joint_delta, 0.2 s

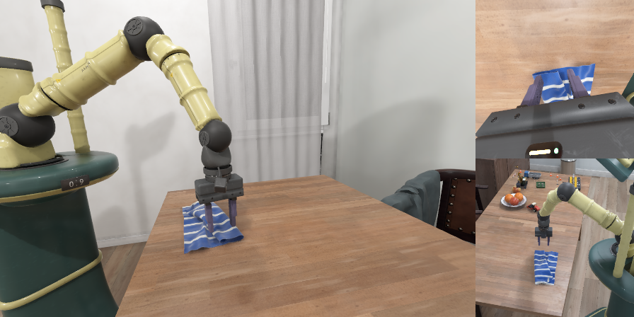R joints -41 55 -21 99 34 33 32, 517 230 67, -1 1 -100, -55 -84 0, 48. Torso joints 679. Camera 847 -145 339, -57 80 -21, 82 57 -5

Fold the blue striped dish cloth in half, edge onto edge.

R499500500500501499501500
